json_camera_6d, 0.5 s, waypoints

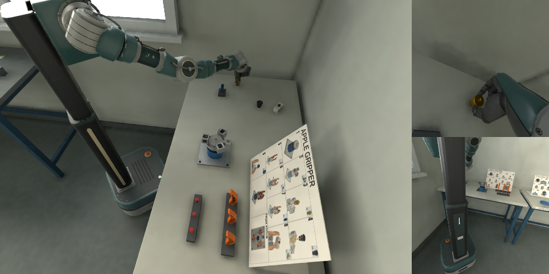R 185 -324 1283, 0 61 79, 40 -73 56, 14, tips 15 25 124, 15 64 125, 7 44 65, -9 41 58, -21 41 53. Base. Camera 1653, -1 -61 -79
{"arm": {"position": [0.185, -0.324, 1.283], "rotation": [-0.918, -0.312, 0.244, 0.396, -0.728, 0.560], "gripper": 0.014, "thumb": [0.015, 0.025, 0.124], "index": [0.015, 0.064, 0.125], "middle": [0.007, 0.044, 0.065], "ring": [-0.009, 0.041, 0.058], "little": [-0.021, 0.041, 0.053]}, "base": [0.000, 0.000, 0.000]}

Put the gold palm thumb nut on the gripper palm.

{"arm": {"position": [0.182, -0.335, 1.255], "rotation": [-0.928, -0.291, 0.231, 0.372, -0.740, 0.560], "gripper": 0.000, "thumb": [0.017, 0.041, 0.119], "index": [0.018, 0.047, 0.120], "middle": [0.007, 0.044, 0.063], "ring": [-0.010, 0.042, 0.056], "little": [-0.021, 0.042, 0.052]}, "base": [0.000, 0.000, 0.000]}
